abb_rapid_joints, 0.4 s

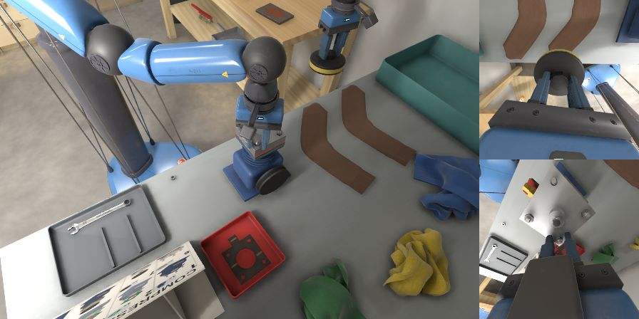R joints -13 43 62 0 -105 -101, 657 -82 1077, 0 0 -100, 91 40 0, 23. L joints 8 49 56 0 -105 135, 689 298 1107, 0 0 -100, -60 -80 0, 36. Torso joints 829. Base. Camera 830 -452 1589, -29 49 -82, 86 51 0
T_ROB_R: MoveAbsJ [-13.0,43.3,61.7,0.1,-104.9,-100.8], vmax, fine, tool0;
T_ROB_R: g_MoveTo 23.2;
T_ROB_L: MoveAbsJ [7.8,48.9,56.4,0.2,-105.3,135.1], vmax, fine, tool0;
T_ROB_L: g_MoveTo 36.1;
Set_torso [828.9];
Set_base [0.0,0.0,0.0];

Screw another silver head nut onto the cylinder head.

T_ROB_R: MoveAbsJ [-13.0,43.2,61.9,0.0,-104.9,-140.1], vmax, fine, tool0;
T_ROB_R: g_MoveTo 0.2;
T_ROB_L: MoveAbsJ [7.8,48.9,56.6,0.2,-105.4,135.1], vmax, fine, tool0;
T_ROB_L: g_MoveTo 0.0;
Set_base [0.1,0.0,0.0];
